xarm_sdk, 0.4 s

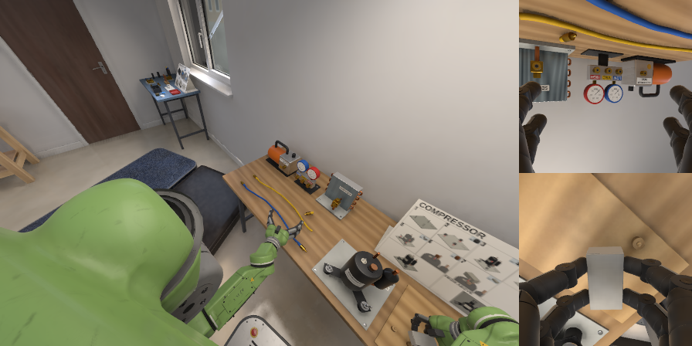R 437 -344 66, 0 0 -100, -90 -43 0, 28, tips 18 -22 146, 18 22 146, -18 22 146, -18 -22 146. L 503 214 123, 94 17 -31, -18 98 -1, 126, tips 18 71 147, 18 -71 147, -18 -71 147, -18 71 146. Base. Camera 97 49 824, 57 44 -69, 61 -79 0
right.set_servo_cartesian([436.6, -344.3, 66.4, 179.9, -0.2, -64.2])
right.set_gripper_position(188)
right.move_thumb(18.4, -21.7, 145.6)
right.move_index(18.4, 22.2, 145.6)
right.move_middle(-18.4, 22.0, 145.6)
right.move_ring(-18.4, -21.9, 145.6)
left.set_servo_cartesian([502.9, 214.4, 123.0, -178.0, 72.0, -167.6])
left.set_gripper_position(846)
left.move_thumb(18.0, 70.8, 146.8)
left.move_index(18.4, -70.7, 146.8)
left.move_middle(-18.4, -70.6, 147.0)
left.move_ring(-18.4, 70.8, 146.4)
base.move(0.0, 0.0, 0.0)

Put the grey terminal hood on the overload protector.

right.set_servo_cartesian([449.8, -298.8, 154.7, 179.9, 0.0, -70.8])
right.set_gripper_position(89)
right.move_thumb(18.4, -3.7, 138.6)
right.move_index(18.4, -4.9, 134.6)
right.move_middle(-18.4, -4.0, 134.6)
right.move_ring(-18.4, 4.6, 134.6)
left.set_servo_cartesian([502.9, 214.4, 122.9, -177.9, 72.0, -167.4])
left.move_thumb(18.0, 70.8, 146.9)
left.move_index(18.4, -70.7, 146.9)
left.move_ring(-18.4, 70.9, 146.4)
base.move(0.2, 0.1, 0.0)
